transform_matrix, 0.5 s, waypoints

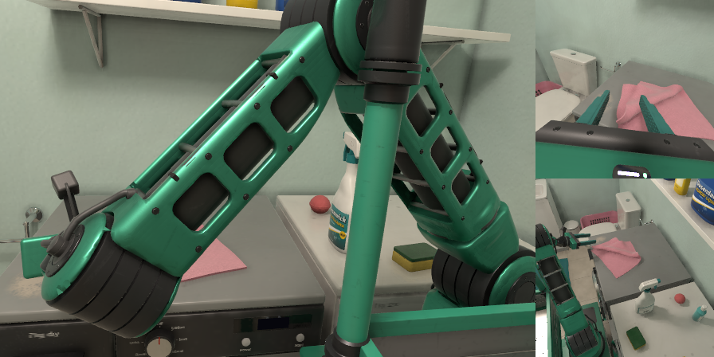R 416 579 963, 89 29 -36, 31 -95 0, 70. Camera -219 408 1266, 94 -21 -28, -20 -98 7
matrix: 0.341 0.311 0.887 0.416 0.115 -0.950 0.289 0.579 0.933 0.003 -0.360 0.963; gripper: 0.070

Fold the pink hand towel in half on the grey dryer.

matrix: 0.347 0.311 0.885 0.417 0.116 -0.950 0.289 0.580 0.931 0.002 -0.366 0.968
